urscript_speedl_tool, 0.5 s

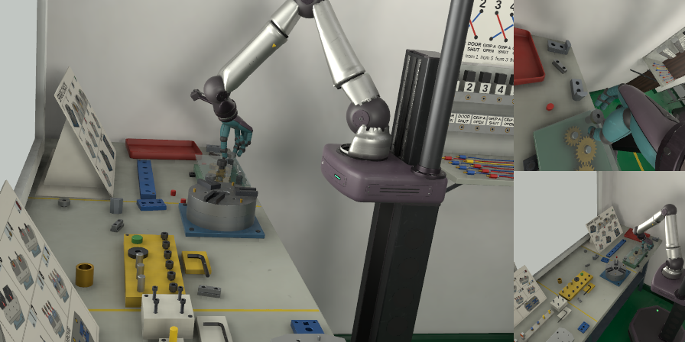R -13 561 1956, 0 100 0, 60 0 80, 43, tips 15 18 124, 24 76 125, 6 76 125, -10 40 66, -21 39 60. Base. Camera 631, 3 30 95, 99 -11 0

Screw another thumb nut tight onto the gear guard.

speedl(in_tool([0.001, 0.002, -0.001, -0.01, 0.00, -1.79]), a=5)
rq_move(140)
set_thumb([0.000, 0.000, 0.000])
set_index([0.000, 0.000, 0.000])
set_middle([0.000, 0.000, 0.000])
set_ring([0.000, 0.000, 0.000])
set_little([0.000, 0.000, 0.000])
set_base([0.000, 0.000, 0.000])
